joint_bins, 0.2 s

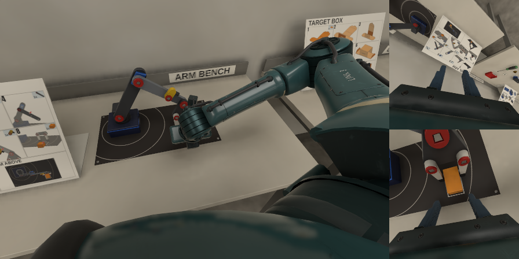R joints 82 52 -111 124 38 -77 -75, 436 -227 51, 49 -17 -86, -33 -94 0, 67. L joints 108 62 -54 114 94 -110 -124, 410 289 465, 57 -5 -82, -6 99 -10, 39. Torso joints 415. Base. Head -32 48. Camera 96 -42 521, 57 -35 -74, -53 -85 0

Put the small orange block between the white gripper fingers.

130 109 136 140 136 97 147 237 128 128 128 128 128 128 128 91 128 128 128 128 128 128
